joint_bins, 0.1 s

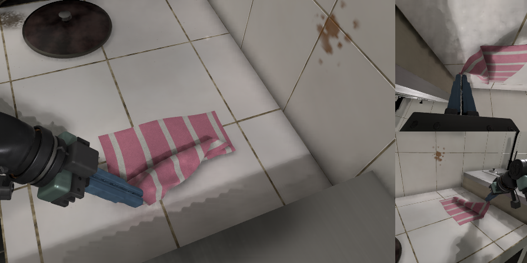R joints 34 12 -18 125 0 -94 1, 517 -158 76, 63 -24 -74, 30 95 -6, 2. Torso joints 526. Camera 487 -367 559, 28 49 -83, 92 -39 9

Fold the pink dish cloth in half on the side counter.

130 126 128 132 133 130 118 17 128
